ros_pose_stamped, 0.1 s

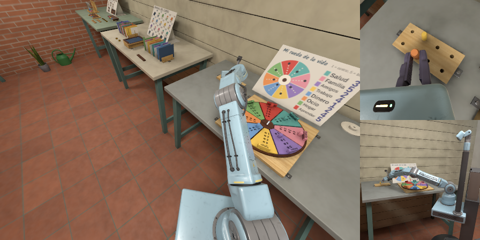R 912 -14 938, 86 -4 -52, 1 -99 10, 14. Base. Camera 16 197 1448, 64 11 -76, 16 -99 0
pose: {position: {x: 0.9122, y: -0.0142, z: 0.9381}, orientation: {x: 0.870, y: 0.029, z: 0.490, w: 0.042}}
gripper: {position: 0.0144}
base: {forward: 0.0000, left: 0.0000, turn_left: 0.000}

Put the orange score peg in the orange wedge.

pose: {position: {x: 0.8811, y: -0.0224, z: 0.9451}, orientation: {x: 0.871, y: 0.027, z: 0.489, w: 0.042}}
gripper: {position: 0.0000}
base: {forward: 0.0000, left: 0.0001, turn_left: 0.000}
